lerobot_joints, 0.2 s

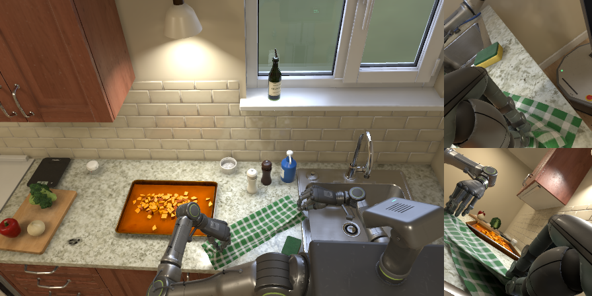R joints 34 -7 60 79 -75 -86, 641 122 961, 3 71 -70, 3 70 71, 0, tips 17 46 149, 25 60 149, 5 60 149, -15 57 145, -33 60 130. L joints 2 55 101 92 -92 -79, 421 477 952, 0 -1 -100, 3 100 -1, 0, tips 16 -46 149, 26 -60 149, 5 -57 149, -15 -58 145, -33 -60 130. Torso joints 875. Camera -384 311 2292, 73 11 -68, 9 -99 -7
{"right_j1.pos": 34.1, "right_j2.pos": -6.7, "right_j3.pos": 59.8, "right_j4.pos": 79.0, "right_j5.pos": -75.2, "right_j6.pos": -85.8, "right_grip.pos": 0, "right_thumb_x.pos": 16.7, "right_thumb_y.pos": 46.0, "right_thumb_z.pos": 149.4, "right_index_x.pos": 24.8, "right_index_y.pos": 59.8, "right_index_z.pos": 149.3, "right_middle_x.pos": 4.8, "right_middle_y.pos": 60.0, "right_middle_z.pos": 148.7, "right_ring_x.pos": -15.1, "right_ring_y.pos": 57.1, "right_ring_z.pos": 144.8, "right_little_x.pos": -33.0, "right_little_y.pos": 59.8, "right_little_z.pos": 130.1, "left_j1.pos": 1.7, "left_j2.pos": 54.5, "left_j3.pos": 100.6, "left_j4.pos": 92.1, "left_j5.pos": -91.7, "left_j6.pos": -79.3, "left_grip.pos": 0, "left_thumb_x.pos": 15.9, "left_thumb_y.pos": -45.9, "left_thumb_z.pos": 148.7, "left_index_x.pos": 25.5, "left_index_y.pos": -59.7, "left_index_z.pos": 149.4, "left_middle_x.pos": 5.4, "left_middle_y.pos": -56.9, "left_middle_z.pos": 148.5, "left_ring_x.pos": -14.7, "left_ring_y.pos": -57.8, "left_ring_z.pos": 145.0, "left_little_x.pos": -33.2, "left_little_y.pos": -60.0, "left_little_z.pos": 129.8, "t1.pos": 874.7}

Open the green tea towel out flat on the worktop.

{"right_j1.pos": 33.7, "right_j2.pos": -6.3, "right_j3.pos": 59.6, "right_j4.pos": 78.4, "right_j5.pos": -76.5, "right_j6.pos": -86.1, "right_grip.pos": 0, "right_thumb_x.pos": 19.1, "right_thumb_y.pos": 62.2, "right_thumb_z.pos": 144.5, "right_index_x.pos": 24.1, "right_index_y.pos": 52.9, "right_index_z.pos": 146.4, "right_middle_x.pos": 5.0, "right_middle_y.pos": 57.8, "right_middle_z.pos": 147.5, "right_ring_x.pos": -15.1, "right_ring_y.pos": 57.1, "right_ring_z.pos": 144.8, "right_little_x.pos": -32.8, "right_little_y.pos": 60.2, "right_little_z.pos": 130.1, "left_j1.pos": 0.3, "left_j2.pos": 53.4, "left_j3.pos": 100.8, "left_j4.pos": 92.6, "left_j5.pos": -92.0, "left_j6.pos": -81.9, "left_grip.pos": 0, "left_thumb_x.pos": 18.8, "left_thumb_y.pos": -58.2, "left_thumb_z.pos": 145.1, "left_index_x.pos": 24.6, "left_index_y.pos": -52.3, "left_index_z.pos": 146.7, "left_middle_x.pos": 5.5, "left_middle_y.pos": -56.2, "left_middle_z.pos": 148.2, "left_ring_x.pos": -14.8, "left_ring_y.pos": -57.7, "left_ring_z.pos": 145.0, "left_little_x.pos": -33.1, "left_little_y.pos": -59.9, "left_little_z.pos": 129.8, "t1.pos": 874.7}
